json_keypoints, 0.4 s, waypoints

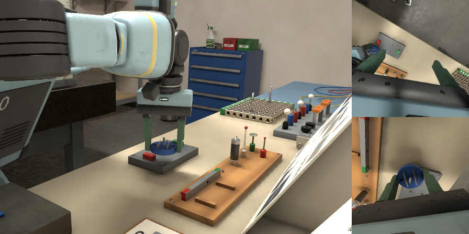R 475 42 65, 0 0 -100, -97 -23 0, 57. L 372 220 264, 0 0 -100, 0 100 0, 110. Camera 696 -588 310, -29 92 -26, 95 31 4
{"right": {"points": [475.8, 42.2, 185.2, 512.6, 50.7, 65.0, 438.1, 33.1, 65.3]}, "left": {"points": [372.0, 220.5, 384.2, 371.8, 285.4, 264.2, 372.1, 155.4, 264.3]}}

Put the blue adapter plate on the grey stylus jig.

{"right": {"points": [465.0, 83.5, 185.5, 498.2, 82.7, 65.5, 431.7, 84.8, 65.5]}, "left": {"points": [372.0, 220.5, 384.1, 371.9, 285.3, 264.0, 372.1, 155.3, 264.2]}}
